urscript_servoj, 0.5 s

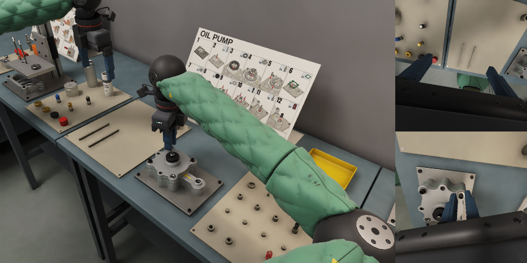R joints 87 22 -80 104 -91 99 -28, 703 75 855, 0 0 -100, 94 34 0, 16. L joints 98 62 -79 110 100 -106 50, 698 361 983, -1 0 -100, 0 -100 0, 110. Torso joints 459. Base. Camera 251 -380 1388, 62 50 -61, 64 -77 3
servoj([1.5269, 0.3817, -1.4019, 1.8127, -1.5846, 1.7253, -0.4922]) # right
rq_move(218) # right
servoj([1.7164, 1.0778, -1.3799, 1.9239, 1.7439, -1.8466, 0.8781]) # left
rq_move(0) # left
set_torso([0.459])
set_base([0.000, 0.000, 0.0000])

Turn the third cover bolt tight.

servoj([1.5281, 0.3802, -1.4026, 1.8090, -1.5818, 1.7292, -0.4910]) # right
rq_move(232) # right
set_base([0.000, 0.000, -0.0002])
